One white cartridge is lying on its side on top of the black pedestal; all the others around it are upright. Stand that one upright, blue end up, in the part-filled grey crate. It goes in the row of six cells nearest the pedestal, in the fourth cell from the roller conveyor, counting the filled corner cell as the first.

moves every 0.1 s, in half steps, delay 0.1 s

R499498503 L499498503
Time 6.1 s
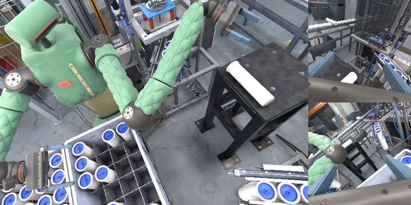C559 R413639281594527518509533406110e259697273 L579615389582530451447505415110e462650331

Le484492494
Le468460490
Le456442488
Le455438491
Le454434493
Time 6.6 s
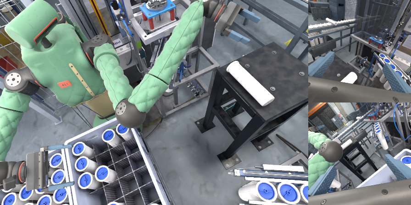C559 R413639281594527518509533406110e259697273 L579615389582530451447505415110e457642330

Le456430499
Le457434501
Le461438505
Le462438507
Le463436511
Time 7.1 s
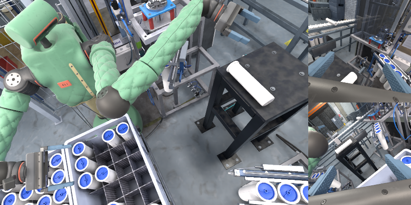C559 R413639281594527518509533406110e259697273 L579615389582530451447505415110e447621331

Le465436515
Le466438518
Le467440520
Le469438524
Le470436528
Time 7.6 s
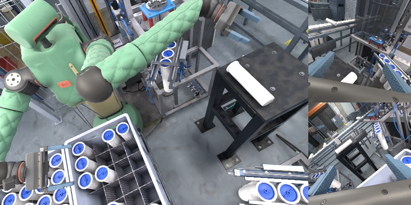C559 R412639281594527518509533406110e259697273 L579615389582530451447505415110e438601337

Le474438530
Le474442532
Le476444536
Le480446536
Le488466522
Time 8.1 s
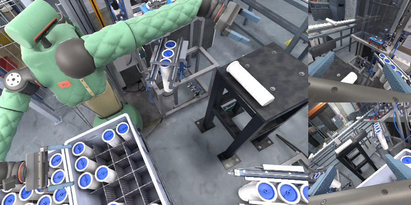C559 R412639281594527518509533406110e259697273 L579615389582530451447506415110e431582347

hold
hold
hold
hold
hold
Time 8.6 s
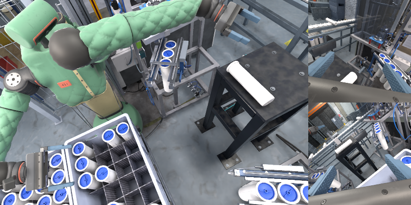C559 R413639280594527518509533406110e259697273 L579615389582531451447506415110e430576351

L506520510506502508488
L517548515515506520500
L528580521523512529500
L537604526528518536500
L540614529528520536500e597534514
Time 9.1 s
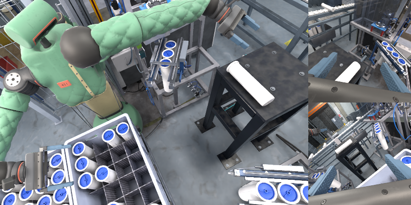C559 R412639281595527518509533406110e259697273 L583628392572549451441507420098e437578353

L538616530527522534500e599542515
L536614528525524529500e600550512
L533608527522524526500e598558511
L532612526520526522500e597564514
L534610525518526518500e591568516
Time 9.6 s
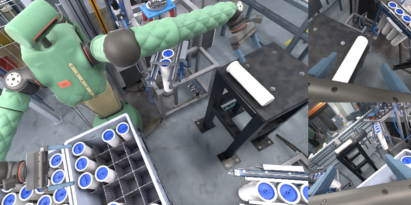C559 R413639281594527518509533406110e259697273 L593659399544577454423505436098e463587358

L531600522514524514500e582566514
L527586519511522511500e567562511
L521570515509520507500e556554509
L516554513508516503500e542548506
L511538511505512502500e529538503
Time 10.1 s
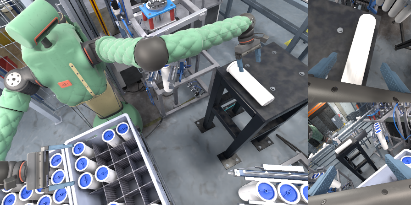C559 R413639281594527518509533406110e259697273 L601684403525586456411503454098e483601364

L505526507503508501500
L502512504
L499502503502500499500
hold
L498494501500500500500
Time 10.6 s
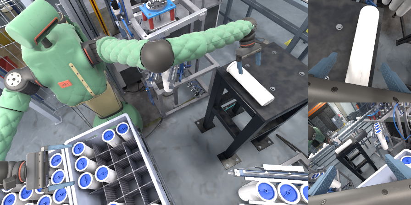C559 R413639281594527518509533406110e258697273 L603689404523587457409503458098e488605365

L497500499
L496518486
L496540474
L501556465
L508566462500498500500e507546480
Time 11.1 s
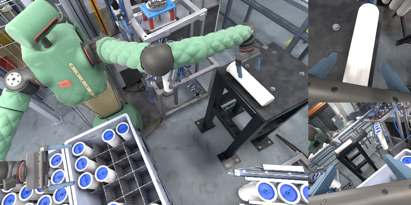C559 R413639281594527518509533406110e259697273 L603695400523587457409503458098e488608363

L512556471
L509542479
L504524488
L501510493
hold
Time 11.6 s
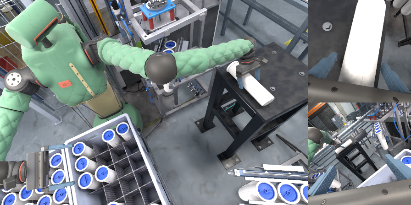C559 R413639281594527518509533406110e258697273 L606708394523587457410503457098e490616361

L498498501
L496496502500500500460
L496496502500500500460
L498496501500500500460
L498496501499500498460
L496496502499500498460
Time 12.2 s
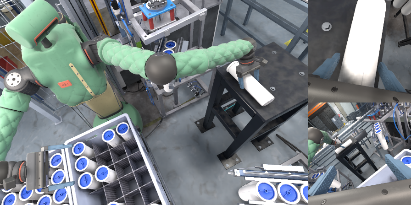C559 R413639281594527518509533406110e259697273 L606709394523587457410503457075e490617360

L496496502500500500490
L496492502500500500490
L496480502500500500490
L496462500
L490438496
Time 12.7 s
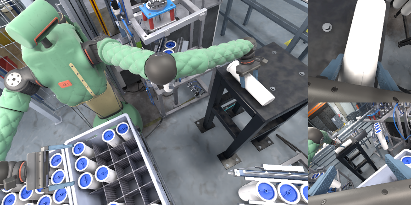C559 R413639281594527518509533406110e258697273 L606707394523587457410503457069e489616360

L482420494e475470493
L479428491e475472491
L479452491e480486489
L489474494e490500491
L496490500e498508494
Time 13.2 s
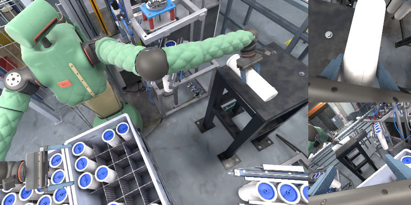C559 R413639281594527518509533406110e258697273 L602692391523587457410503457069e483608359

Le500510496
hold
hold
hold
L496492502
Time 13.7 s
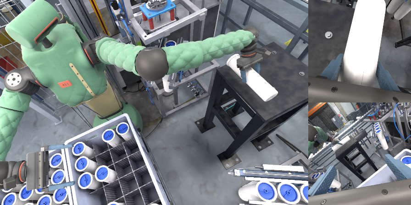C559 R413639281594527518509533406110e258697273 L602692391523587457410503457069e483608359

L494490502
L494488502
L494490502
hold
R496496502
hold
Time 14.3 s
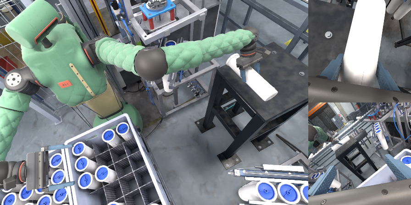C559 R413639281594527518509533406110e258697273 L601692391523587457410503457069e482607359

R505500511497502499490 L487496495498496501500
R520506528491506499500 L472498486493490505500
R537514547486508502500 L454498472487482510500
R550520564481510501500 L436502462482474514500e458484476
R557524569477510503500 L425504455480470519500e450480473
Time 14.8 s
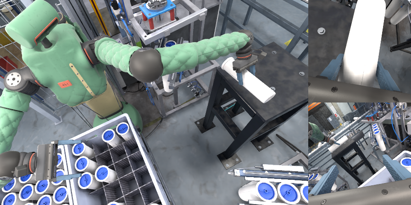C559 R419642288595529512504526403100e262695272 L595693387523585454414495448069e478606356

R559524569476508504500 L421502455479470522500e451480475
R558524567477504503500 L420502453480472524500e450478480
R554522562477502503500 L422502454480474524500e454480482
R553522560477502503500 L420502453480474526500e455480486
R553520558477498503500 L421498455481476527500e457476490
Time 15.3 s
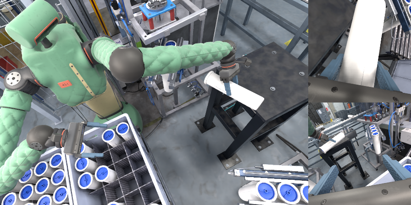C559 R435649305594533500499504400100e279693269 L574695374520580444435468431069e464597351

R552522556477496503500 L418498454480478530500
R547520550477494503500 L419496456480478530500
R546520548479490502500 L421498457483480531500
R545520546479488502500 L421496455483480533500
R544518542479486502500 L421494455486480534500e465478499
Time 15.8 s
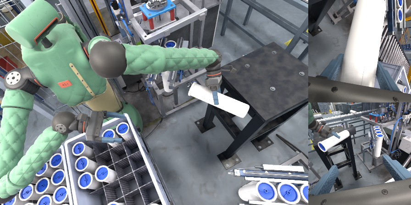C559 R450655319594535499505484401100e297692268 L554696361512574434464441428069e452589350

R542518539478484500500 L422494459486482534500e467476503
R540518538478480500500 L423492461487482536500e468480502
R537516532478478500500 L426492462489484537500e470484502
R536514530478476498500 L426490462491484536500e470482502
R535516527479474496500 L426490462492484538500
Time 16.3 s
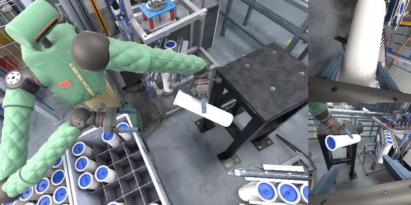C559 R461661328593536508521465409100e308689268 L534696350500568427498427432069e442581352

R534514525479472496500 L426490464495484539500
R533514521481470495500e512476497 L430488467496486538500
R527512517481470495500e507476497 L435488469498486536500
R522510512482472494500e506482498 L443488472499486533500
R517508510486476493500e506486500 L452488479498490527500
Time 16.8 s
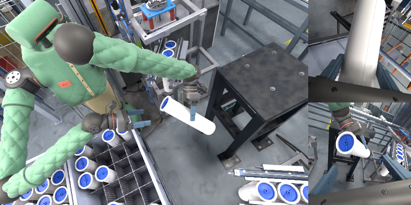C559 R471666333590536525542447426100e313683268 L516694340489564424534431437069e433575354

R514506507489478494500e506488500 L460490482500492522500
R510504504490482496500e504498500 L469490487501494517500
R506500504492486497500e507502501 L475492491502496514500
R502500504497492497500 L483494496499496509500
hold
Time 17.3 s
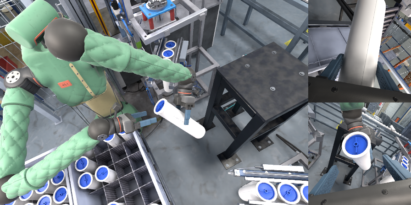C559 R475667335586534537550439439100e315679268 L507693336482562424550439439069e428572356

hold
hold
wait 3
R495494504 L499496503
R493494505 L501498502
hold
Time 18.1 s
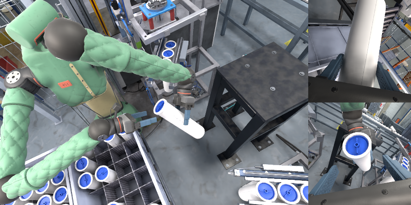C559 R474667335586534537550439439100e315680268 L507693336483562423551438439069e428572356

hold
L496494502
R499498503
R520504511
R544514523
R566522533498500501500
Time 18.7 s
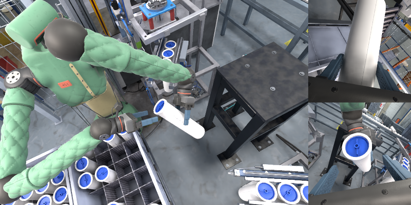C559 R477668336586534537551439439100e317680268 L507693336483562423551438440069e428572356

R573526535
R562522530
R547516524e546510516
R528508514
R515502511
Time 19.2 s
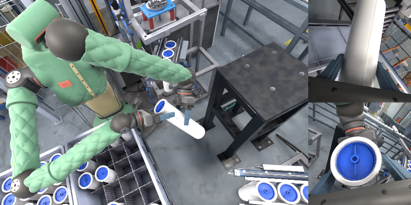C559 R494675343586535537551439440100e334683273 L507694336483562423551438440069e428572356

R504502505
hold
hold
R497496503499500498460
R497496503499500498460
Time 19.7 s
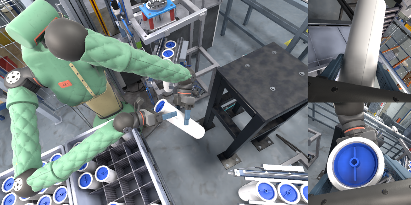C559 R495675344586535537551438440100e336683274 L507693336483562423551438440069e428571356

R496496502500500500460
R496496502500500500460
R496496502500500500490
R496496502500500500490
R496496502500500500490
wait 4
L498496501500500500531
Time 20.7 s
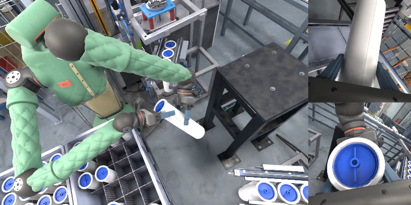C559 R495675344586534537551438440069e336683274 L507693336483562423551439439069e428571355

hold
hold
hold
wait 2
R495490498502500499500 L498490510
R486482488503498503500 L502478525
